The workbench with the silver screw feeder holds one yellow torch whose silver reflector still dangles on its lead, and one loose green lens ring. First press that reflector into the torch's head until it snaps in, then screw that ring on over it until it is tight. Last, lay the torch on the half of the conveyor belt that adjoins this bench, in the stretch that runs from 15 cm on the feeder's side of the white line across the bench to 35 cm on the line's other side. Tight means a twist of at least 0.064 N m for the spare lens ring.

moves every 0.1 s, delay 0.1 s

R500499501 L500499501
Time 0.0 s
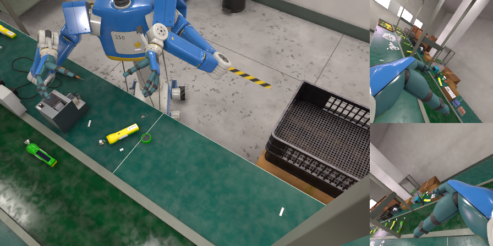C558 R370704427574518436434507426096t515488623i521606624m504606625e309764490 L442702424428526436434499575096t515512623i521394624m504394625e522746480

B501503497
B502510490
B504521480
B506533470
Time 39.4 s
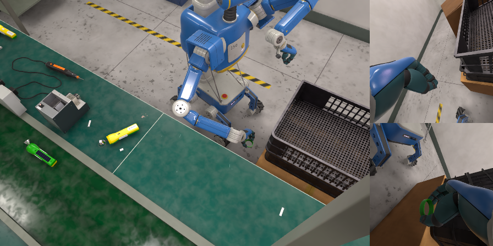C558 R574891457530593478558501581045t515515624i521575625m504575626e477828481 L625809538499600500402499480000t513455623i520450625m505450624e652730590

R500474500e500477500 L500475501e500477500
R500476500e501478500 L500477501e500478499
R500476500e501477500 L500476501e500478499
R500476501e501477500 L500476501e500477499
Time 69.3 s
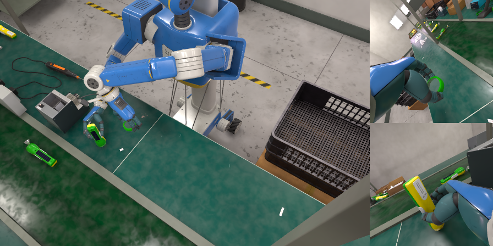C558 R378793422532540414406501465031t514522624i521568625m504569626e389794552 L431737401500600501420499560045t516484625i521425626m504424625e492672418

R501502500
R502502500
R502502500
R502502501
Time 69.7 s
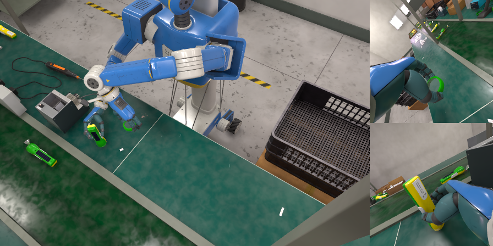C558 R378794422532539414406500465031t515522624i521568625m504569626e390794552 L431736401500600501420499560045t516484625i521425626m504424625e492672418

R501503501
R501504501
R501505501
R501506501
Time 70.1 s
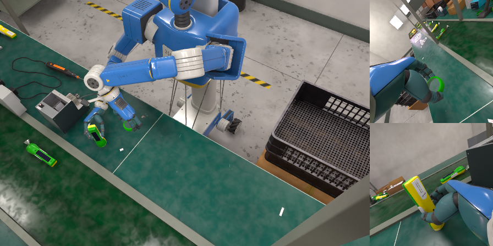C558 R378794422532539414406500465031t516522624i522568625m504569625e390794552 L431736401500600501420499560045t516484625i521425626m504424625e492672418

R501507500
R501499500500500500500
R501498500501500499500
hold
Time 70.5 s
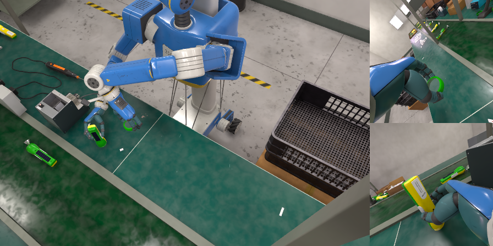C558 R379794422532539413406499465031t516522624i522568625m504569625e390795552 L431736401500600501420499560045t516484625i521425626m504424625e492672418

hold
R501499501
hold
R501497501501500500500
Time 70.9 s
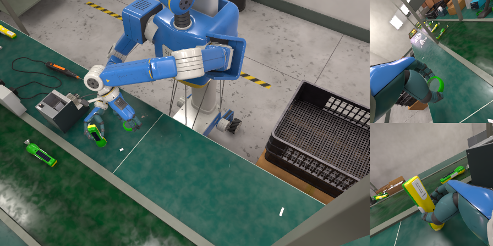C558 R378794422532539414406500465031t515522624i522568625m504569625e390794552 L431736401500600501420499560045t516484625i521425626m504424625e492672418

R501487501502500500500
R502477499505500502500
R504470496515497508500
R506473495526494513500
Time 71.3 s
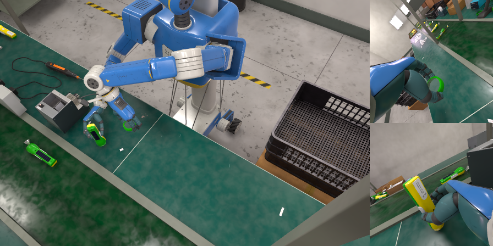C558 R378790422532543416406501465031t515522624i521568625m504569626e384790549 L431737401500600501420499560045t516484625i521425626m504424625e492672418

R506478495533492517500e451447453
R507485495535492518500e461449447
R507491494535492519500e473454442
R508496493534492519500e485460439
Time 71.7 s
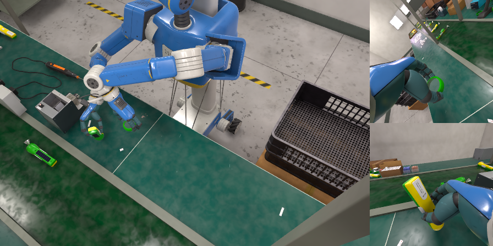C558 R380784420526579445410500456031t515522624i521568625m504569625e368772531 L431737401500600501420500560045t516484625i521425626m504424625e492672418

R508501493534492520500
R509505493533493521500
R510511493533493522500
R510516493531492523500
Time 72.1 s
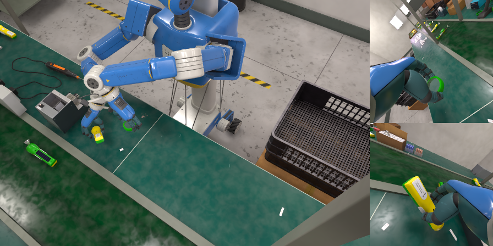C558 R382786419507599487415500447031t515522624i521568625m504569625e367760509 L431736401500600501420500560045t516484625i521425626m504424625e492672418

R509522494531492523500
R508525495529492523500
R507527497522494518500
R506527498515496512500
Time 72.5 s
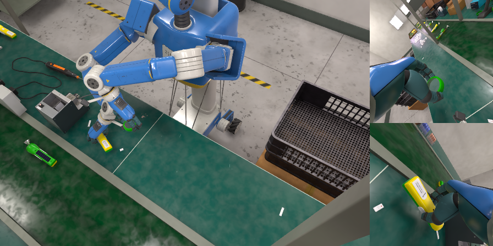C558 R384795418479594527421500439031t515522624i521568625m504569625e374756492 L431737401500600501420499560045t516484625i521425626m504424625e492672418

R503523500507498506500e510504490
R501518500e505504496
R500511500
R501507500
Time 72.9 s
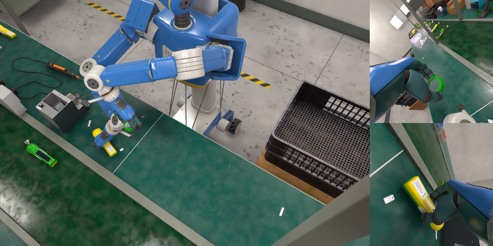C558 R385804417471589536423500437031t515522624i521568625m504569625e377757489 L431737401500600501420499560045t516484625i521425626m504424625e492672418

R501503501
hold
hold
Rt504531490m501488495 Lt500479496
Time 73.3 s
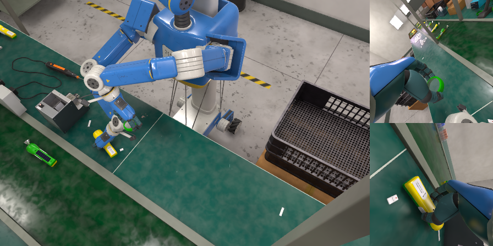C558 R385805417471589535423500437031t515523624i521568625m504569625e377758489 L431736401500600501420499560045t516484625i521425626m504424625e492672418

Rt502516496i499490497m501494498
Rt500499500i500501500m500501500
Rt500498500i500502500m499502500
Rt500496500i500504500m499504500
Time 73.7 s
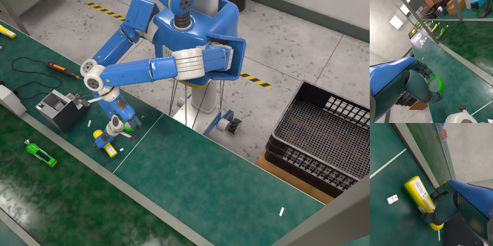C558 R385805417471589535423500437035t515520624i521570625m504570626e377758489 L431736401500600501420499560045t515484624i521425626m504424625e492672418

Rt500490500i500511500m500511500
Rt500486500i500517500m501516500
Rt500490500i500511500m501512500
Rt500496500m500505500
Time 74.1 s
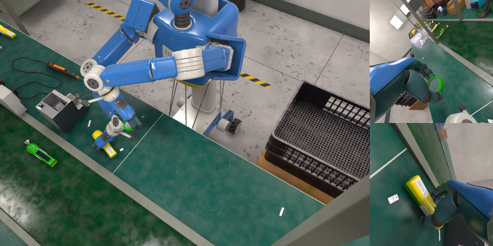C558 R385806417471589535423500437061t515509624i521585625m504585626e377758489 L431737401500600501420499560045t515484624i521425626m504424625e492672418

hold
Ri500499500m500499500
R500498500
hold
R500497501497500498500
R500496502493500493500
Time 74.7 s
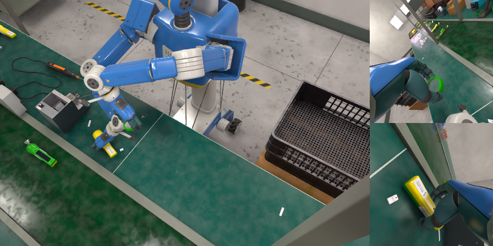C558 R385805417471589535423500437061t515509624i521584625m504585626e377758490 L431737401500600501420499560045t515484624i521425626m504424625e492672418

R498494504487500488500
R497493505481500483500
R497494506478500480500
R497495507477500479500 Lt502479496
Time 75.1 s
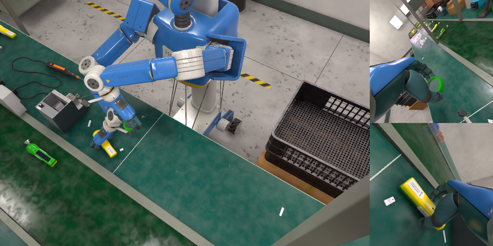C558 R384804418486598517423500437061t515509624i521584625m504585626e371762502 L431737401500600501420499560045t515484624i521425626m504424625e493672418

R497498506477500479500e485514550
R497502505477500479500e489515551
R498505504478500481500e494516548
R498505504481500484500
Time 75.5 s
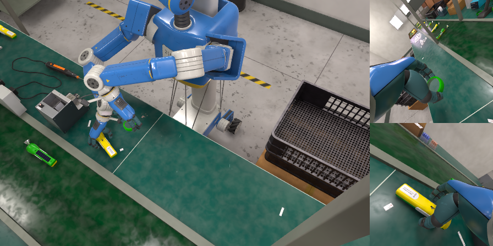C558 R384804419513598487423501436061t515509624i521584625m504585626e367767521 L431736401500600501420499560045t516484624i521425626m504424625e492672418

R499503503485500488500
R499502502489500491500
R500501501494500495500
R500500500497501497500
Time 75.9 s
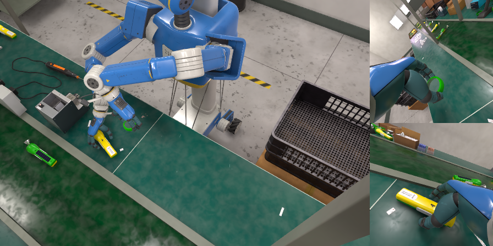C558 R384806419526591468423500436061t515509624i521584625m504585626e368771531 L431736401500600501420499560045t516484624i521425626m504424625e492672418

hold
R501498500500500500500
hold
hold
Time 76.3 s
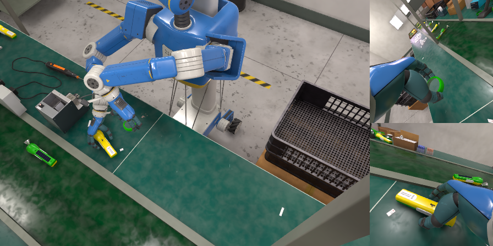C558 R384806419528590467423501437061t515509624i521584625m504585626e368771531 L431737401500600501420499560045t516484624i521425626m504424625e492672418

Rt500505500i500495500m500495500
hold
Rt500505500i500495500m500495500
Rt500504500i500495500m500495500
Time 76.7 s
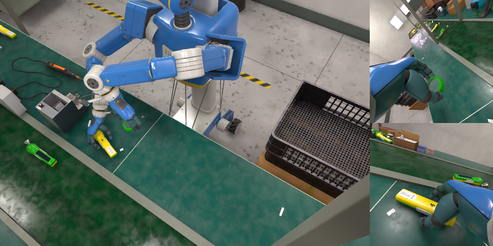C558 R384806419528590467423501436053t515512624i521580625m504580626e368771531 L431736401500600501420499560045t516484624i521425626m504424625e492672418

Rt500504500i500495500m500494500
Rt500504500i500495500m500494500
Rt500504500i500495500m500494500
Rt500504500i500495500m500494500
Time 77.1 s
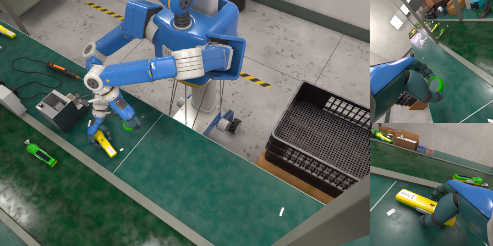C558 R384806419528590467423501436042t515517624i521575625m504574626e368771531 L431736401500600501420499560045t516484624i521425626m504424625e492672418

Rt500504500i500495500m500499500
Rt500504500i500495500
Rt500505500i500495500
Rt500507499i500496499m500496499
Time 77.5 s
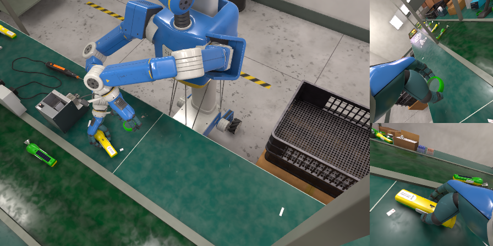C558 R383806419528590467423501436036t515520625i521570626m504572626e368771531 L431736401500600501420499560045t516484624i521425626m504424625e492672418

Rt501519495i499488496m500491497
Rt503530490i499480493m500488496
Rt503533489i499478493m500489496
Rt503533489i499478493m500488497
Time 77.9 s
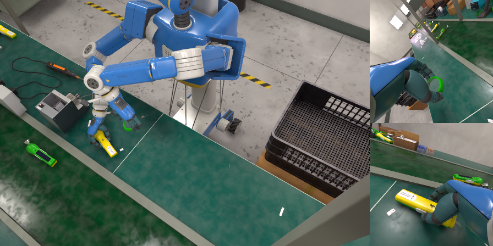C558 R384806419528590467423501436031t515523624i521569625m504569625e368771531 L431737401500600501420499560045t516484624i521425626m504424625e492672418

hold
Rm501488496
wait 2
R502492500
R503482500501499501500
R508473499504492507500
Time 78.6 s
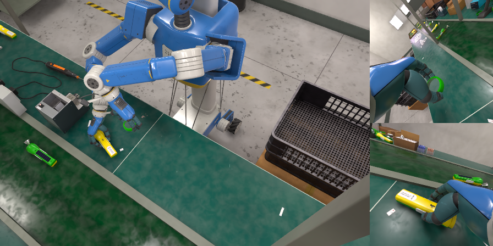C558 R384805419528590467423501436031t515523624i520569625m504569625e367771531 L431737401500600501420499560045t516484624i521425626m504424625e492672418

R515470500509484514500
R520471499513478519500
R522473499514476522500
R524476498514475523500
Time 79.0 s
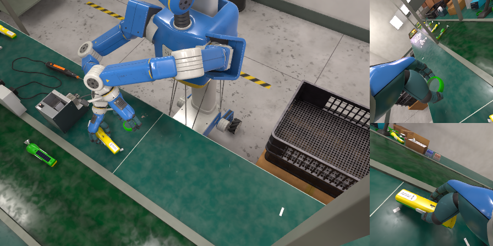C558 R388795419516597484438497422031t515523624i520569625m504569625e364761521 L431736401500600501420500560045t516484624i521425626m504424625e492672418

R525478499512475523500
R527480499510476523500e501472467
R529482500508476525500
R530484501506476525500
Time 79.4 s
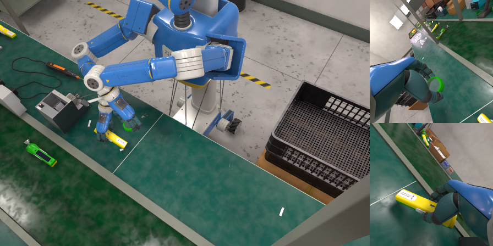C558 R397787419488599501467497406031t515523624i520569625m504569625e363750509 L431737401500600501420500560045t516484624i521425626m504424625e492672418

R530485502504475526500
R529487503501475526500
R527490504499475525500
R526495505497476525500
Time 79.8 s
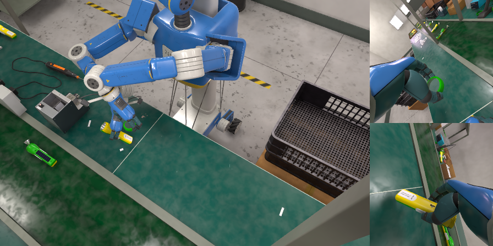C558 R406782419455589497500496400031t515523624i520569625m504569625e365744500 L431737401500600501420499560045t516484624i521425626m504424625e492672418

R524499506495476525500
R523503506493476525500
R521505506491475524500
R519506506491477521500e500497500
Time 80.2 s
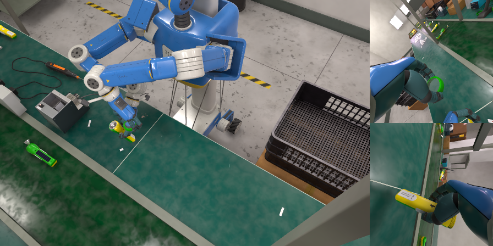C558 R414782419433570474533496406031t515523624i520569625m504569625e367743497 L431737401500600501420499560045t516484624i521425626m504424625e492672418

R516506505492480518500
R512507503494486513500
R507510502497492508500
R504509501
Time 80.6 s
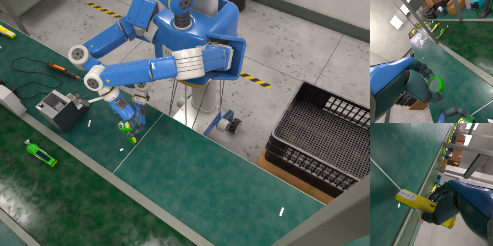C558 R420785420428550452555498416031t515523624i520569625m504569625e367743497 L431736401500600501420499560045t516484624i521425626m504424625e492672418

hold
R501500501500500500500
hold
hold
R501500500501500501500 L496506508e491499506
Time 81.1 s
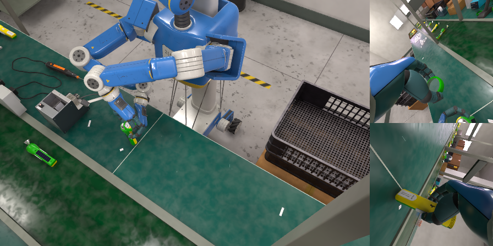C558 R420787420428549451556499417031t515523624i520569625m504569625e367744497 L431737401500600501420499560045t516484624i521425626m504424625e492672418

R501502500501500502500 L490515515500499500500e482498513
R501503500501500502500 L482526524500498500500e471498521
R501503500501500502500 L479532528500498500500e467504519
R501502500 L479538531500498500500
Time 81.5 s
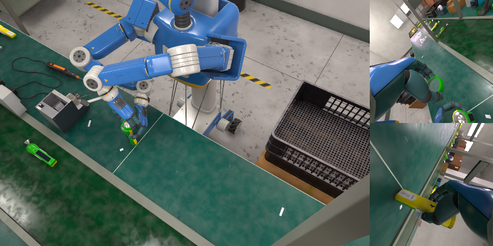C558 R420788420427548451556501417031t515523624i520569625m504569625e367744496 L427744407500600501419499558045t516484624i521425626m504424625e484672424

R501501500 L482541529
L486538523
L490533517
L495524511
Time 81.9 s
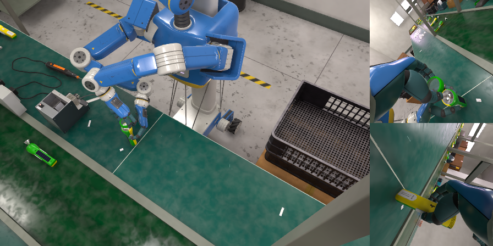C558 R420789420427548452556502417031t515523624i520569625m504569625e368745496 L420759417500600501418500557045t516484624i521425626m504424625e474678427

L498517507
L500508503
L501503501
hold
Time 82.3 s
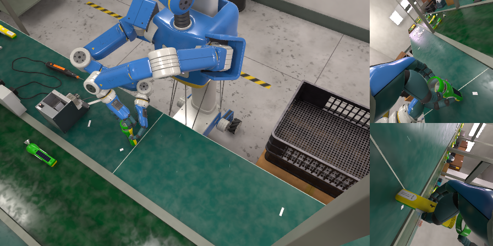C558 R420789420427548452556502417031t515523624i520569625m504569625e368745496 L419765419500600501418500557045t516484624i521425626m504424625e472681426

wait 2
R501499501
R501499502
R501500503
hold
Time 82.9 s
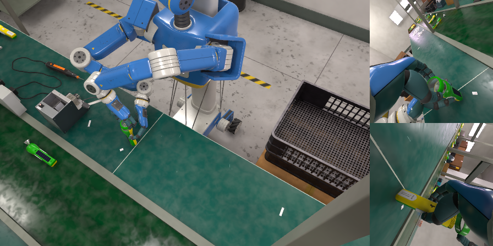C558 R420789420427548452556502417031t515523624i520569625m504569625e368745496 L419765419500600501418499557045t516484624i521425626m504424625e472681426

R500501502t503533488
R501498500m500489497
R501498500
hold
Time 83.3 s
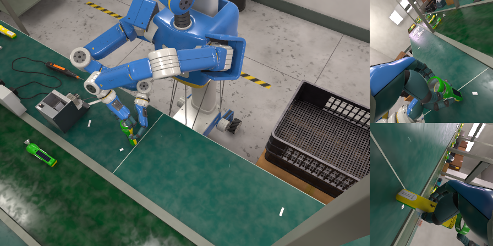C558 R420789420427548452556502417031t515523624i520569625m504569625e368745496 L419765419500600501418499557045t516484624i521425626m504424625e472681426

hold
hold
hold
R501499501 L501499500501500502500
L501501498502500505500
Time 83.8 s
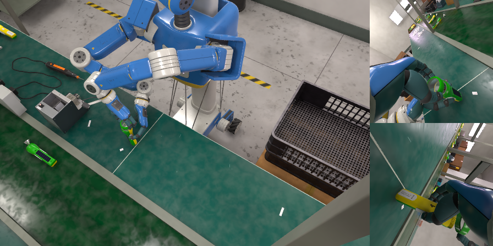C558 R420789420427548452556502417031t515523624i520569625m504569626e368745496 L419765419500600502418499557045t516484624i521425626m504424625e472681426

L502503496504500507500
L503504496505500509500
L504504497506500509500
L504504498506500509500
